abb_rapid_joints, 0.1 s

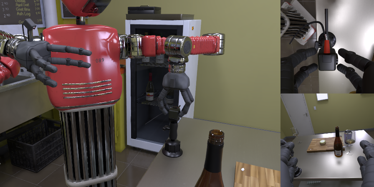R joints 45 44 -19 139 64 -62 116, 465 -93 383, 63 75 -22, 75 -66 -11, 126, tips 18 -74 147, 18 74 147, -18 74 147, -18 -74 147. L joints 97 65 -89 129 95 -93 -72, 373 271 174, 0 0 -100, 72 70 0, 41, tips 18 29 145, 18 -29 145, -18 -28 145, -18 29 145. Torso joints 505. Camera 1078 -145 505, -88 35 -31, 37 93 1
T_ROB_R: MoveAbsJ [44.7,44.4,-18.8,138.9,64.4,-62.0,115.8], vmax, fine, tool0;
T_ROB_R: g_MoveTo 126.1;
T_ROB_R: Set_thumb [18.4,-73.8,146.7];
T_ROB_R: Set_index [18.4,73.6,146.7];
T_ROB_R: Set_middle [-18.4,73.6,146.7];
T_ROB_R: Set_ring [-18.4,-73.6,146.7];
T_ROB_L: MoveAbsJ [96.9,65.2,-88.9,129.2,95.4,-93.1,-71.5], vmax, fine, tool0;
T_ROB_L: g_MoveTo 41.4;
T_ROB_L: Set_thumb [18.1,28.5,145.0];
T_ROB_L: Set_index [18.4,-28.9,145.3];
T_ROB_L: Set_middle [-18.4,-27.8,145.1];
T_ROB_L: Set_ring [-18.4,28.9,145.0];
Set_torso [504.6];

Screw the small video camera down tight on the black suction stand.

T_ROB_L: g_MoveTo 54.7;
T_ROB_L: Set_thumb [18.1,34.5,146.0];
T_ROB_L: Set_index [18.4,-34.9,146.3];
T_ROB_L: Set_middle [-18.4,-34.8,145.2];
T_ROB_L: Set_ring [-18.4,35.3,145.2];
